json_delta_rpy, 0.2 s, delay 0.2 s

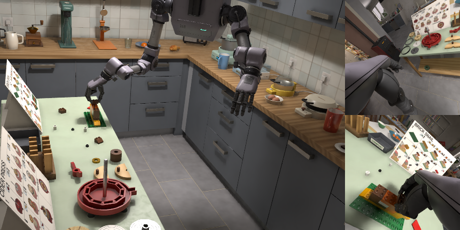R 443 -389 952, 0 0 -100, 69 -73 0, 25, tips 14 25 125, 22 65 125, 5 65 125, -12 43 56, -28 40 51. L 593 425 1179, 0 0 -100, -100 0 0, 96, tips 15 12 123, 26 -105 124, 5 -106 125, -16 -106 122, -40 -102 103. Base. Camera 2008 699 1730, -85 -34 -40, -41 91 10

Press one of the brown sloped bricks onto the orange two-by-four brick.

{"right": {"position": {"x": -0.2, "y": -0.8, "z": -4.4}, "rotation": {"roll": 0.0, "pitch": 0.0, "yaw": 0.3}, "grip": 0.11}}
